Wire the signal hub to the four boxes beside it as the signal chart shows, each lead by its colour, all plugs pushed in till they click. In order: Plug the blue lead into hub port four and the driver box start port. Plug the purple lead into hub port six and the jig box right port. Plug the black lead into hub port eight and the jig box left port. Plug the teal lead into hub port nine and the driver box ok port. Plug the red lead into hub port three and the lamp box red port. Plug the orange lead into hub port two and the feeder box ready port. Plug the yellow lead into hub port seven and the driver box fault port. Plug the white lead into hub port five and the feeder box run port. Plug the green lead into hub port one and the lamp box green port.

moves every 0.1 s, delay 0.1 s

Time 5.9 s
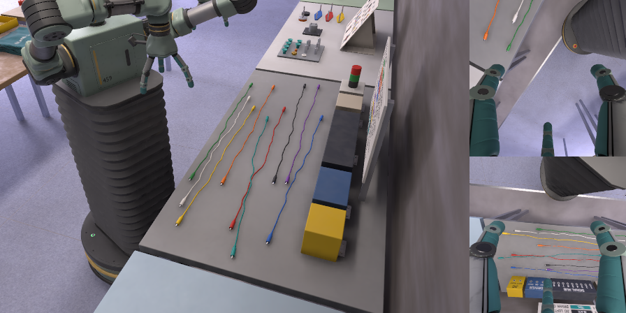C538 R447638519500600500568500573142t500418647i571541647m429541647e388577480 L470644667500600500432500427142t500582647i571459647m429459647e505601609

R498499500 L498499500
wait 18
B503502505
B510507516
B519513532
B528520548
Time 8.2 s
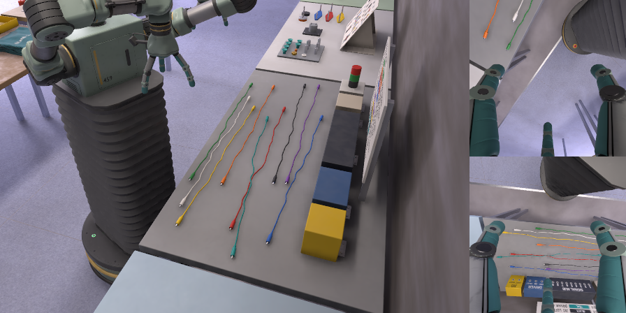C538 R449637520500600500567500574142t500418647i571541647m429541647e392577480 L470644668500600500433500426142t500582647i571459647m429459647e506601611

B535526560
B540530568
B542531572
L497499503 B541531571
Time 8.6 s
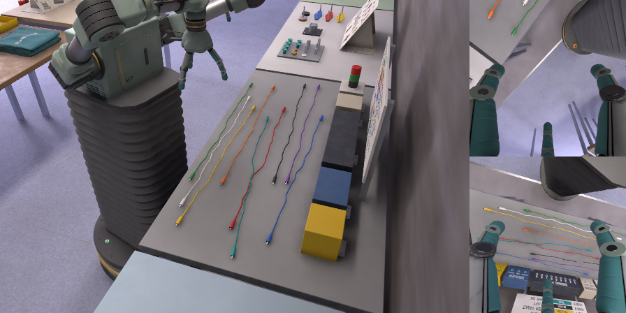C538 R476638530500600500554500584142t500418647i571541647m429541647e425577482 L473644680500600500446500416142t500582647i571459647m429459647e517601630

B538529566
B533525557
B526519544
B517512529
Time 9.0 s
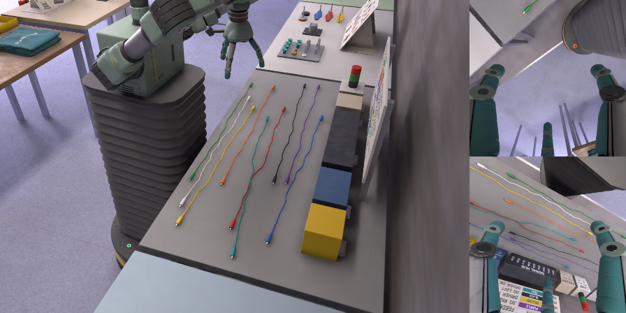C538 R505638550499600500537501593142t500418647i571541647m429541647e463577492 L472645697500600500463499407142t500582647i571459647m429459647e524600656

B507505513
hold
hold
hold
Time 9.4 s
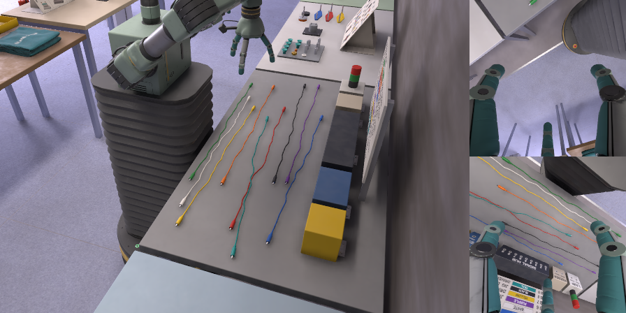C538 R511638556500600500532500595142t500418647i571541647m429541647e473577495 L471644701500600500468500405142t500582647i571459647m429459647e526600662

hold
hold
hold
hold
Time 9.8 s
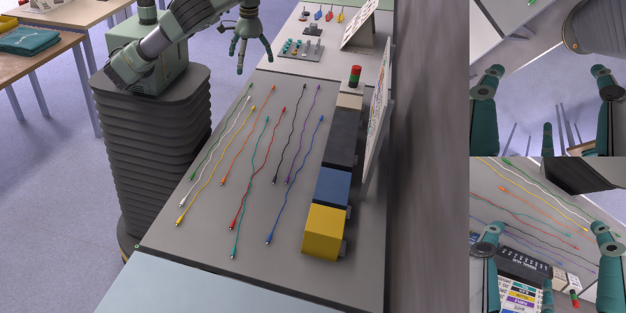C538 R511638556500600500532500595142t500418647i571541647m429541647e473577496 L471644701500600500468500405142t500582647i571459647m429459647e526601662

hold
hold
hold
hold
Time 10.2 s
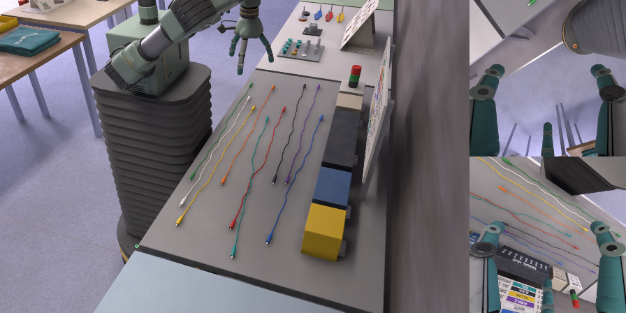C538 R511638556500600500532500595142t500418647i571541647m429541647e473577496 L471644700500600500468500405142t500582647i571459647m429459647e526601662

hold
R499504499e501506501 L499504499e501506498
R498510499e501512500 L498510499e501513498
R497515499e501518500 L498515499e501518498
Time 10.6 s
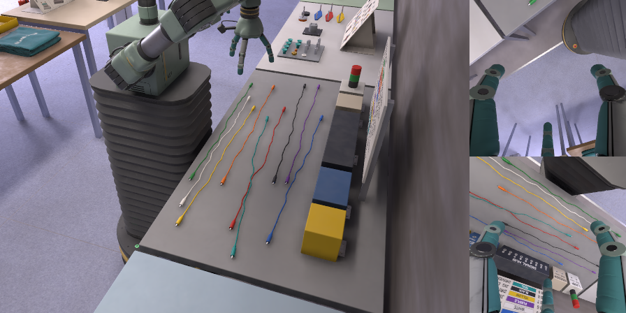C538 R511638556500600500532500595142t500418647i571541647m429541647e473577496 L471645701500600500468500405142t500582647i571459647m429459647e526601662

R498513499e501516501 L498512499e501516498
hold
hold
hold
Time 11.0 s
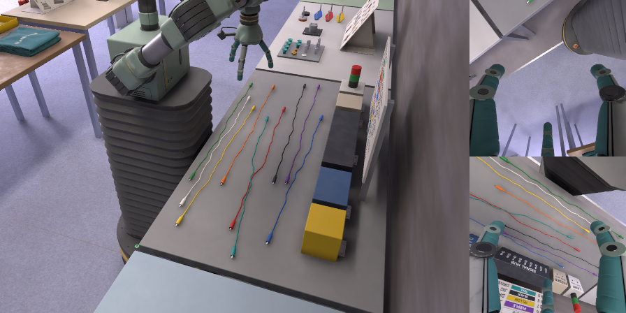C538 R511643556500600500532500595142t500418647i571541647m429541647e473582496 L471650700500600500468500405142t500582647i571459647m429459647e526606662

hold
hold
hold
R499499492504498500500t500507500i494497500m506497500 L493492500505500505500t500493500i494503500m506503500
R500500483509495500500t500512500i490494500m510494500 L487483500510500511500t500488500i489506500m511506500
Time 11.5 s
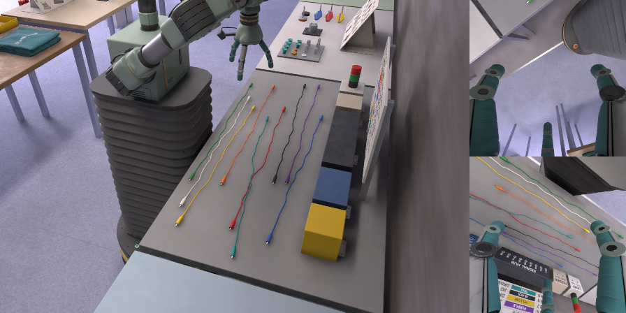C538 R511643556500600500532500595142t500419647i570541647m430541647e473582496 L471649701500600500468500405142t500582647i571459647m429459647e526606662

R501501467517491500500t500511500i490494500m510494500 L479468498518500520500t500489500i490506500m510506500
R501503454524489498500t500509499i491495499m509495499 L474454493524500528500t500491500i491506500m509506500
R501507441530487495500t500506500i491495500m509495500 L473437486531499538500t500494500i490506500m509506500
R500511433534488491500t500505500i490494500m510494500 L475425478534498544500t500495500i490505500m510506500
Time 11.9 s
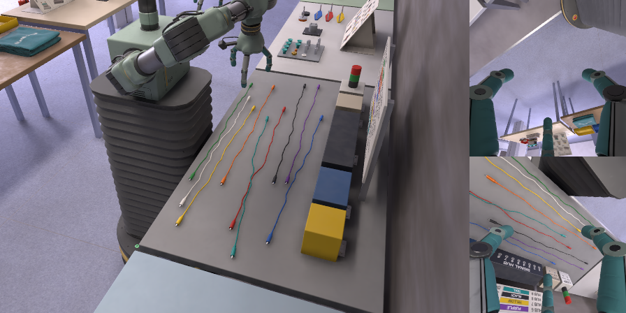C538 R512644545500598522521479595117t500433647i557533647m443533647e469590480 L463638701474594523466513407117t500567647i558467647m442467647e530613658

R498514431535490487500t500505500i490494500m510494500 L481419469535496549500t500495500i490505500m510505500
R497516434535493484500t500507500i490494500m510494500 L486419461533493550500t500493500i490506500m510505500
R496517440533497481500t500508500i490494500m510494500 L493421454530489551500t500492500i490506500m510505500
R497517445532501480500t500508500i490494498m510494498 L500423448526484551500t500492499i490506498m510506498e490558527
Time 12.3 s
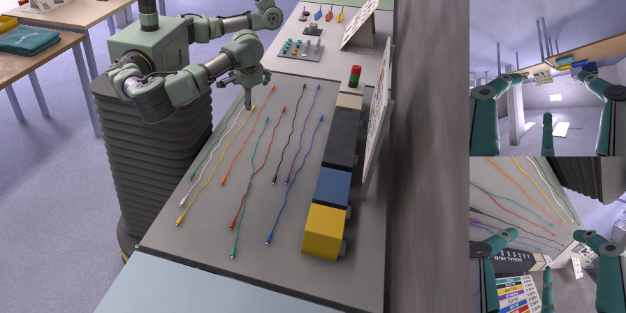C538 R512649521509578561503438579093t500441647i545526647m455526647e451615452 L455608690428547551458530414093t500560647i545474647m455474647e535635657

R498516452530504478500t500508500i490494494m510494494 L509426442523479551500t500492500i490506493m510506494
R500514457529506478500t500509500i490494489m510494489 L518430437521474551500t500491500i490506489m510506490
R504511464527509477500t500509500i489494488m511494488 L528436433518469549500t500491500i489506488m511506488
R508509470524513477500t500512494i490495492m510495492 L537443430516465547500t500488494i490506493m510506492
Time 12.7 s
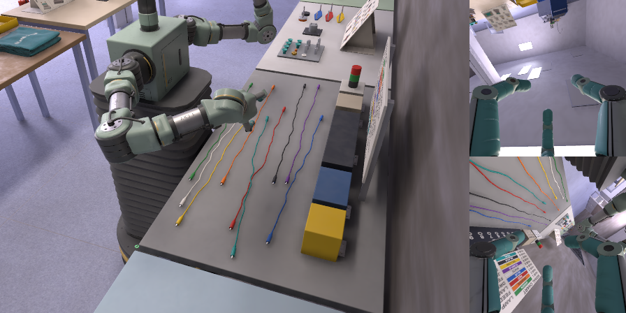C538 R512653505530545584486415551065t500451647i531518638m469518638e429637440 L459580668408481534462529412065t500549647i531482638m468482639e530653668

R514508475521517479500t500512489i491495496m509495496 L548453430514461544500t500488490i491506497m509506496
R520509478517520481500t500512487i491495499m509495499 L557463430514457541500t500488488i494503499m508505499
R527511481513522485500t500511492i495497500m505497500 L567475431514455536500t500489491i495503499
R532514483509524488500t500508496i496497500m504497500 L574487433515454531500t500491495i495503499m505503499
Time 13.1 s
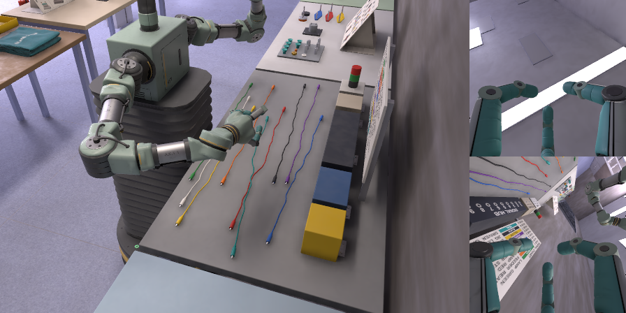C538 R519656495555513583472410533037t500467635i520512633m480512633e417648439 L477563641427433485490532406038t500533635i521488633m479488633e518660687

R536516484505526492500t500506499i497498500m503498500 L579502436517454526500t500494499
R538518485502527496500t500505500 L581515439519455523500t500495500
R537518485499528498500t500505500 L580529443522458519500t500496500
R534516484498528500500t500503499i499500499m501500499 L578540447523460516500
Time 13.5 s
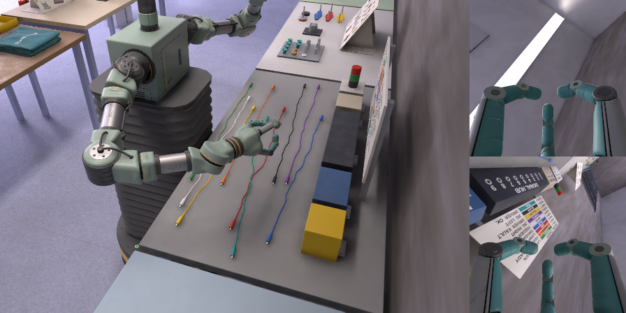C538 R533662489578503562474411537026t500476633i517510633m483510633e416655440 L507564616472424441526553419026t500524633i517490632m483490632e509658698

R529514482495528500500t500504498i496498497m504498497 L575552450525463513500t500496498i496502498m505502498
R524511481494528501500t500503500i499500500m501500500 L570560452526466512500t500497500i500500501m501500500
R517509478492527502500t500502500i498498499m502498499 L564567455528469510500t500497499i497502498m503502498
R510510476490526504500t500504498i495497497m505497497e512491500 L558572459530471509500t500494498i493504496m507504496
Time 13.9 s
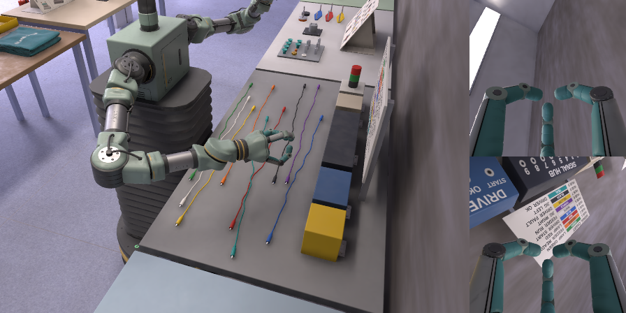C538 R544668481595506532489413548020t500480632i515509632m485509632e420658441 L535584596514445418543578455021t500520632i515491632m485491632e507656700

R503514473487525509500t500501501i502501501m498501501 L552576463532474507500t500499501i501499501m498499501
R497520471484523513500m497502502 L547578466534476507500
R493525468481520519500 L544579470537479505500
R490530466479517525500 L543580474541481505500
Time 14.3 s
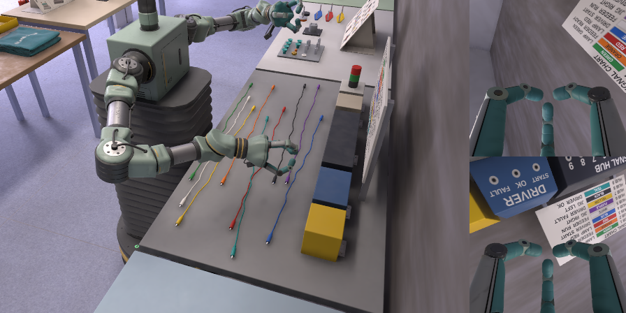C538 R545674470598520501515423561020t500481633i516509632m485509632e423654440 L555613582545481413542591502020t500518633i515491632m485491632e511652697

R488531465478514531500 L542581478546485504500
R487531466478511536500 L539583481550489505500
R488527468479506540500 L537583486554495506500
R490523470480503543500 L534582490557499508500
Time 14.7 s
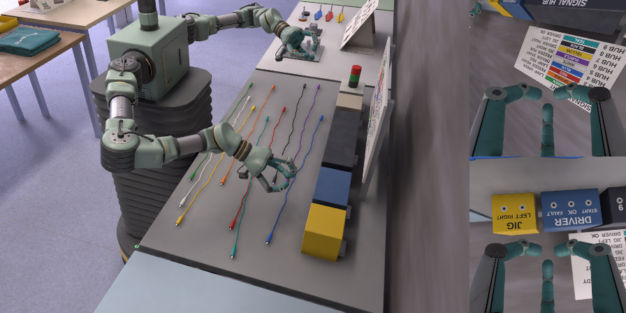C538 R541687457583551476550454573022t500481633i516510632m484509632e428645440 L571645574559531425533576557022t500519633i516491633m483491632e520645687

R492519473482500545500 L531580496559503509500
R494517477484498546500 L527579501560505511500
R493517481485497547500 L524577507561507513500
R492517485487496547500 L520573511561508513500
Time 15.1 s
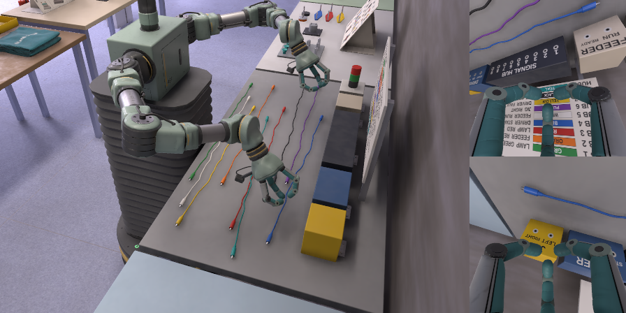C538 R537695447546580461561503579022t500481633i517510632m484509632e442635444 L582676574550579464531523592022t500519633i516491633m483490632e532635666

R490517489488496545500 L515562514558507512500
R489515493489496542500 L510550515553506510500
R490511497491497536500 L505535513544505508500
R491507500493498529500 L502523510535504506500
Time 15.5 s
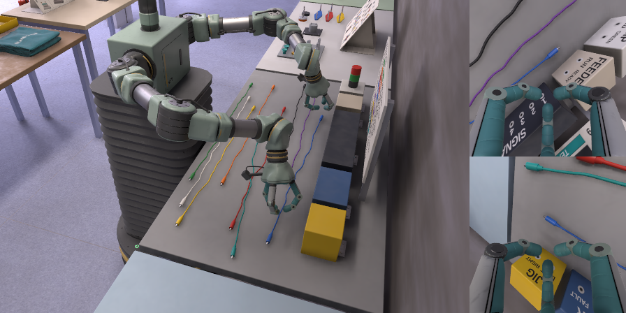C538 R532702442501587450543544579022t500481633i517510632m484509632e462631454 L588699580536591522540464584022t500519633i516491633m483490632e538632635

R493503501495498520500 L500512507525503504500
R494501502497498514500 L499506504517502502500
R496500502498499507500 L499502503509501501500
R498499502499500503500
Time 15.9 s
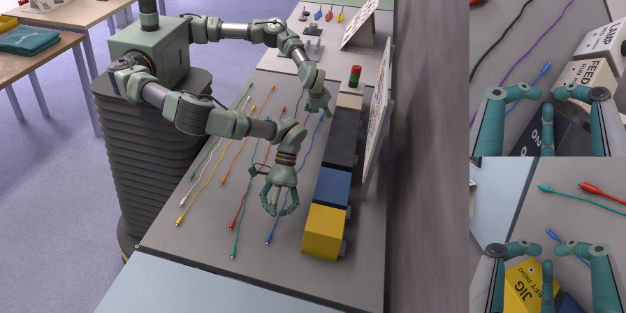C538 R530704441482582446528558577022t500481633i517510632m484509632e473632463 L588703583533582547546442568022t500519633i516491633m483490632e537636617

L499499501501500500500
hold
hold
hold
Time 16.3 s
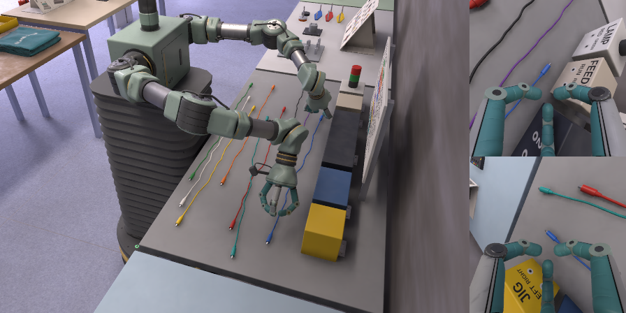C538 R529704441480581445528558576022t500481633i517510632m484509632e474633464 L588704583533581549546441567022t500519633i516491633m483490632e536637615

hold
Re505498505 L498499502
R498497502 L498498503
L498498503
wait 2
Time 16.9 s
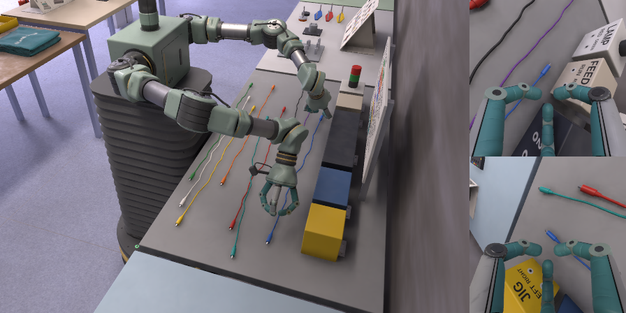C538 R529704442480581445528558576022t500481633i517510632m484509632e475631464 L588704583533581549546441567022t500519633i516491633m483490632e536636615

R499498501
hold
R499499501t500501500 L499499502t500499500i499501500m501501500
R498504498500498500500t500503498i497498498m503498498 L500504507500501500500t500498499i497502499m503501499
R496512494499496500500t500501500i499499500m501499500 L503510514500502499500t500499500i499501500m501501500
R495522490499494500500 L506520521500504499500
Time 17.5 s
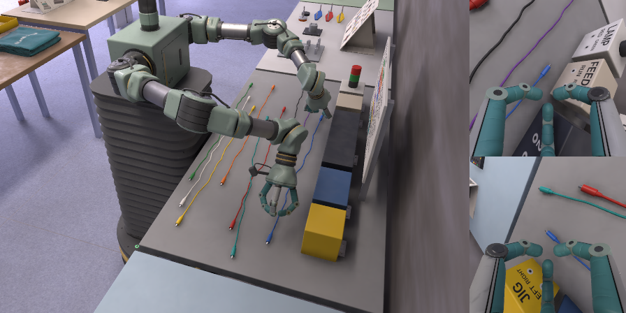C538 R529705441481581445527558577019t500483632i515509632m485509632e474631464 L588704585533581548546441566019t500517632i515492632m485491632e536637616

R495528488499493501500i500500501 L508527524500505500500
R496528489500494500500 L507529522
R496525493500496500500 L505526517499502500500
R497519496 L502520510
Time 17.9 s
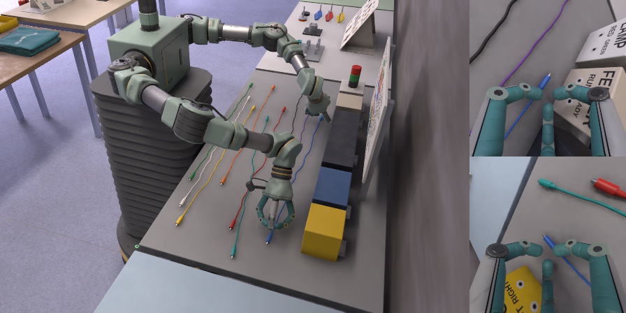C538 R528715437485581443521559578019t500483633i515509633m485509632e472638462 L591714592536581547549441564019t500517633i515492632m485492632e538642623

R498513499 L500515507
R499508500 L499510503
R499505501 L499507502
hold
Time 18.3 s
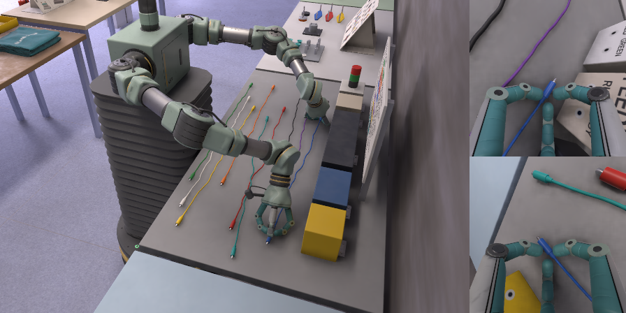C538 R528720436485581443520559578019t500483633i515509633m485509632e472642461 L592720594536581546549441564019t500517633i515492632m485492632e538647625

hold
Rt500504499i497499500m503499500 Lt500497500i497501500m503501500
Rt500505499i496498500m504498500 Lt500495500i496502500m504502500
Rt500505500i496498500m504498500 Lt500495500i496502500m504502500
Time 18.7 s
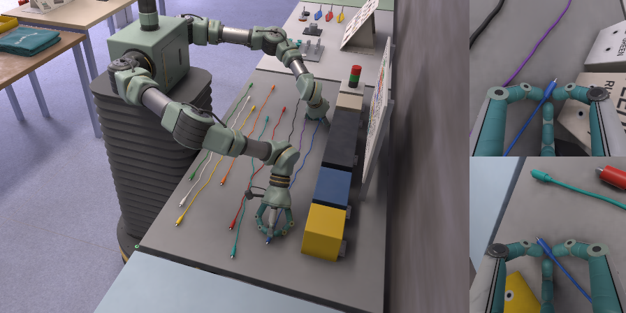C538 R528720436485581443520559578015t500485633i514507632m486507632e472642461 L592720594536581546549441564016t500516633i514493632m486492632e537647625

Rt500504500i496498500m504498500 Lt500495500i496502500m504502500
Rt500504500i496498500m504499500 Lt500495500i496501501m504502501
Rt500499500i498500500m504498500 Lt500501500i500499500m502500500
Rt500500499i498499498m502499498 Lt500498498i495502496m504501497
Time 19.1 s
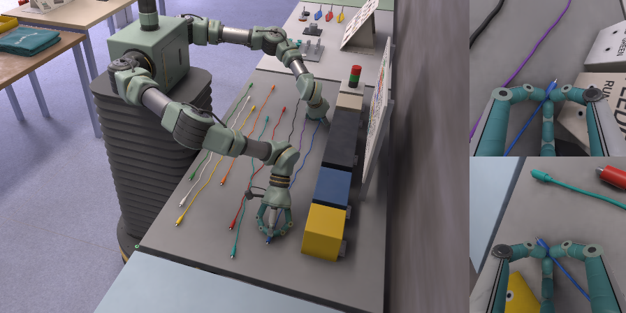C538 R528720436485581443520559578007t500489633i510505633m489505633e472642461 L592720594536581546549441564008t500511633i511494634m489494634e537647625

Rt500502498i495498496m505498496 Li494503495m505502496
Lt500497498
R499495502t500503499i495498497 L498495500m506502495
R500489503500499500500t500503499i494497496m506498496 L498490499500501500500t500497499i493504495
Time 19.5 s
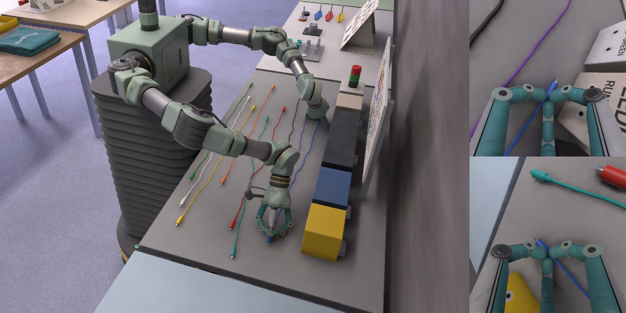C538 R528720436485581443520559578006t500489631i510505632m490505633e472642461 L592720594536581546549441564008t500511631i511494633m489495633e537648625

R501478505500495500500t500503499i493497496m506497495 L497479497500505500500i492504494m507503494
R502469508500490500500i493497495m507497494 L496469494500510500500t500497499i492504494m507503495
R502462511500485500500m508497494 L495462491500515499500i492503495
R503460513500481500500i493497495 L494460489500519499500
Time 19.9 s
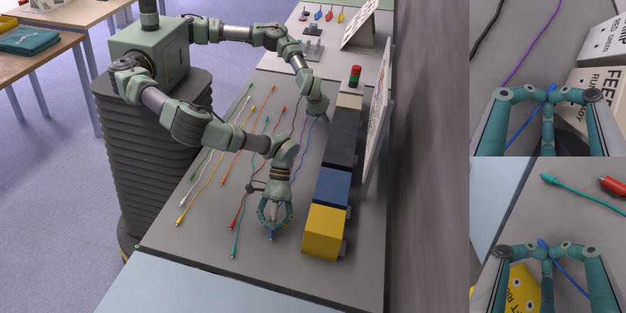C538 R529713437490581442514559580005t500491631i510505632m490504632e471638460 L591713592539581543554441560005t500510631i510496632m490495631e538644626

R504465512500480500500 L494466489500520500500
R504473511500482500500 L495473491500518500500
R502484507500488500500 L497484494500512500500
R501492504 Lm508503495
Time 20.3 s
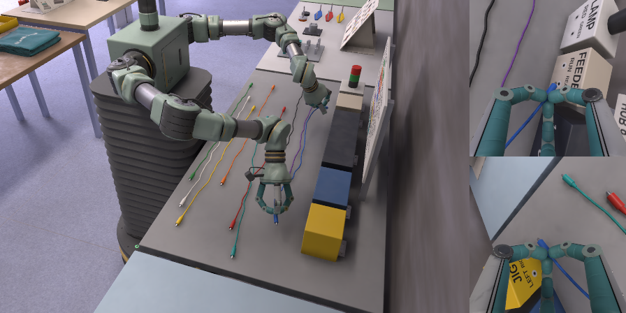C538 R531702441503581441495559581005t500491631i510505632m490504632e465632456 L590702588549581533566441546005t500509631i510496632m490495632e538636632

hold
Ri492497495 Li492503494
hold
R499497501 L499497501500500500500
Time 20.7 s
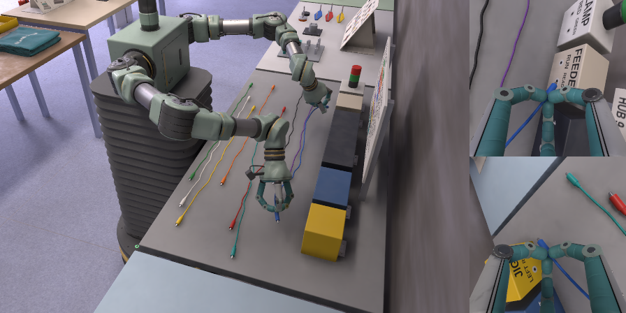C538 R531701442505581441493559581005t500491631i510505632m490504632e464631455 L590701587550581532568441544005t500509631i510496632m490495632e538635633

R499490502499496499500 L498491501500503499500t500498499
R500481504498492498500i492497494 L498483499500506498500
R502471510497486497500t500501500 L496473494500511496500
R506466517496481497500 L493467488501514495500i491502494
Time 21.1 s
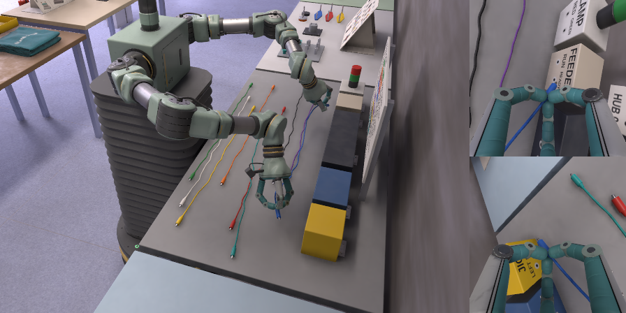C538 R531697442510580441489560579005t500491631i510505632m490504632e462630455 L590698587552580530569440541005t500509631i510496632m490495632e538634635

R510467525495478497500 L489467481501516494500
R513473533495478497500m509498494 L486472474501517493500
R516482538496478497500 L484481468501517493500
R518490541496478497500 L483490465501517493500
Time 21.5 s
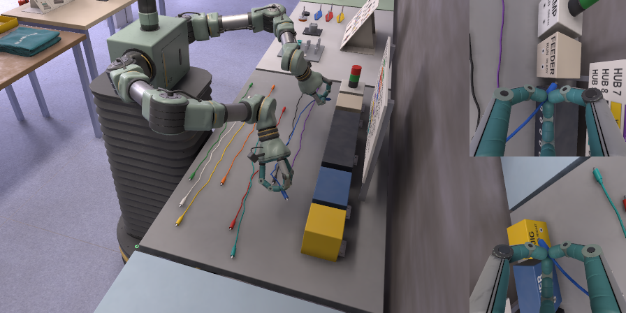C538 R536687451528576441471565570005t500490631i510505632m490504632e459625453 L587687579563575519570434526005t500509631i510495632m490495632e537629636

R518498542496478496500 L482498464501517494500
R518504542496477496500i492498494 L482505463501517494500
R517510541496477496500 L482512465500517494500t500499500
R516515539496477496500t500504498i492496495m508496495e511517505 L483518467500517493500
